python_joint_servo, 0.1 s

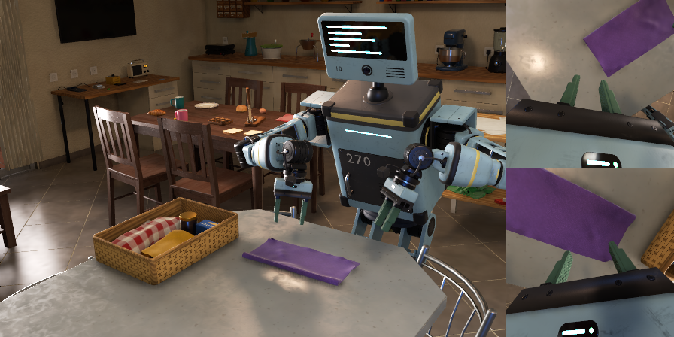R joints 98 19 -71 95 67 -102 31, 526 -63 1008, 21 -1 -98, 61 -78 14, 68. L joints 100 60 -70 121 80 -77 18, 489 224 1052, 38 -27 -88, -66 -75 -6, 36. Torso joints 456. Base. Camera 1773 805 1685, -74 -59 -32, -62 79 -3
right.servo_j([1.714, 0.340, -1.241, 1.666, 1.175, -1.779, 0.538])
right.gripper.move(0.068)
left.servo_j([1.752, 1.052, -1.224, 2.119, 1.392, -1.338, 0.319])
left.gripper.move(0.036)
torso.move(0.456)
base.move(0.000, 0.000, 0.000)

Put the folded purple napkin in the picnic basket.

right.servo_j([1.765, 0.234, -1.281, 1.481, 1.259, -1.778, 0.775])
right.gripper.move(0.073)
left.servo_j([1.822, 0.975, -1.237, 2.017, 1.438, -1.515, 0.527])
left.gripper.move(0.038)
